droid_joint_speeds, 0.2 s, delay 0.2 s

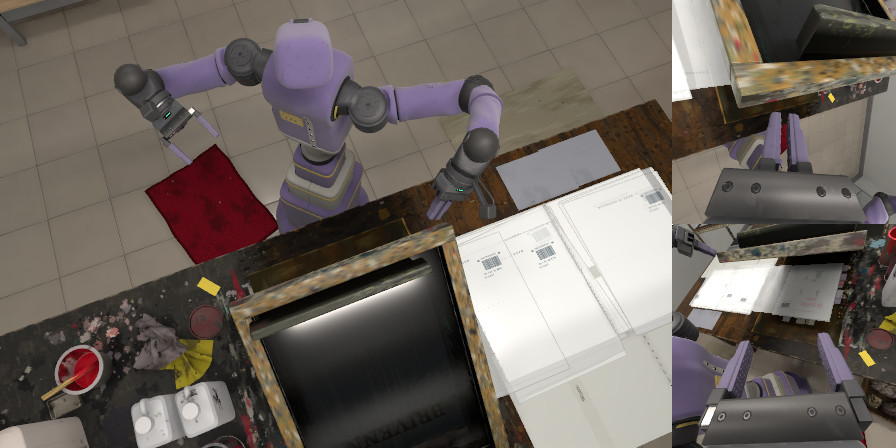R joints 79 54 -20 111 -61 83 5, 317 -107 462, 25 87 -43, 91 -36 -20, 68. L joints 76 122 -39 107 -58 84 36, 231 391 398, 59 -13 -80, 46 -76 46, 7. Torso joints 378. Camera 614 333 1325, -28 -13 -95, -41 91 0

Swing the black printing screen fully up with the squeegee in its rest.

[0.00, 0.00, 0.00, -0.01, 0.00, 0.00, 0.00, 0.00, 0.51, 0.33, -1.07, 0.48, -0.28, -1.11, -0.35, 0.88, 0.000]
